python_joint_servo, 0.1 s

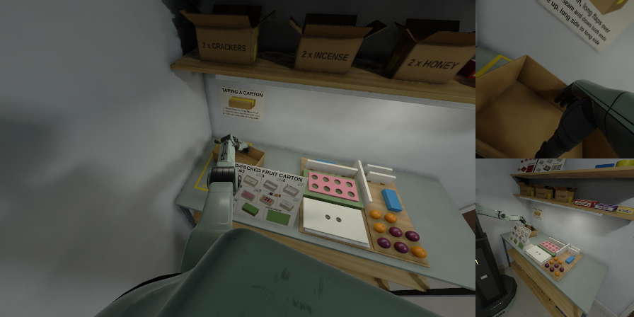R joints 66 56 21 -27 -49 48, 357 -742 75, 0 0 -100, -18 -98 0, 110, tips 19 -8 149, 27 120 150, 5 120 150, -16 121 145. Torso joints 684. Base. Head -66 49. Camera 62 -72 882, 27 -60 -75, -91 -41 0
arm.servo_j([1.145, 0.969, 0.368, -0.477, -0.847, 0.841])
arm.gripper.move(0.110)
arm.move_thumb(0.019, -0.008, 0.149)
arm.move_index(0.027, 0.120, 0.150)
arm.move_middle(0.005, 0.120, 0.150)
arm.move_ring(-0.016, 0.121, 0.145)
torso.move(0.684)
base.move(0.000, 0.000, 0.000)
head.move(-1.152, 0.851)

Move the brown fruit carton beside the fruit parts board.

arm.gripper.move(0.115)
arm.move_thumb(0.019, -0.019, 0.145)
arm.move_index(0.027, 0.130, 0.146)
arm.move_middle(0.005, 0.131, 0.147)
arm.move_ring(-0.016, 0.132, 0.142)
